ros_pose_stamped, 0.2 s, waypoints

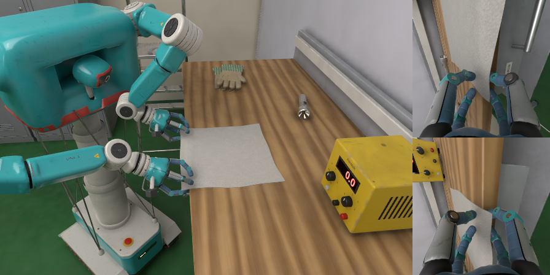R 527 1 827, 59 60 -54, -78 23 -59, 30, tips 0 -20 123, 23 0 123, 0 23 123, -23 0 123. L 351 177 826, 59 60 -55, 23 -77 -59, 31, tips 0 22 123, 23 0 123, 0 -22 123, -23 0 123. Camera 935 -406 1413, -51 62 -60, 77 64 0
right_pose: {position: {x: 0.5271, y: 0.0012, z: 0.8268}, orientation: {x: -0.622, y: 0.619, z: 0.005, w: 0.480}}
right_gripper: {position: 0.0296}
right_thumb: {thumb_x: 0.0000, thumb_y: -0.0205, thumb_z: 0.1233}
right_index: {index_x: 0.0225, index_y: 0.0000, index_z: 0.1232}
right_middle: {middle_x: 0.0000, middle_y: 0.0226, middle_z: 0.1232}
right_ring: {ring_x: -0.0225, ring_y: 0.0000, ring_z: 0.1232}
left_pose: {position: {x: 0.3513, y: 0.1766, z: 0.8263}, orientation: {x: -0.879, y: -0.002, z: -0.334, w: 0.339}}
left_gripper: {position: 0.0307}
left_thumb: {thumb_x: 0.0000, thumb_y: 0.0218, thumb_z: 0.1232}
left_index: {index_x: 0.0226, index_y: 0.0000, index_z: 0.1232}
left_middle: {middle_x: 0.0000, middle_y: -0.0223, middle_z: 0.1233}
left_ring: {ring_x: -0.0226, ring_y: 0.0000, ring_z: 0.1232}

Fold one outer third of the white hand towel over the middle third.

right_pose: {position: {x: 0.5271, y: 0.0006, z: 0.8293}, orientation: {x: -0.622, y: 0.619, z: 0.005, w: 0.480}}
right_gripper: {position: 0.0199}
right_thumb: {thumb_x: 0.0000, thumb_y: -0.0154, thumb_z: 0.1233}
right_index: {index_x: 0.0167, index_y: 0.0000, index_z: 0.1233}
right_middle: {middle_x: 0.0000, middle_y: 0.0167, middle_z: 0.1233}
right_ring: {ring_x: -0.0167, ring_y: 0.0000, ring_z: 0.1233}
left_pose: {position: {x: 0.3505, y: 0.1753, z: 0.8280}, orientation: {x: -0.879, y: -0.002, z: -0.334, w: 0.339}}
left_gripper: {position: 0.0190}
left_thumb: {thumb_x: 0.0000, thumb_y: 0.0168, thumb_z: 0.1232}
left_index: {index_x: 0.0176, index_y: 0.0000, index_z: 0.1232}
left_middle: {middle_x: 0.0000, middle_y: -0.0173, middle_z: 0.1233}
left_ring: {ring_x: -0.0176, ring_y: 0.0000, ring_z: 0.1232}
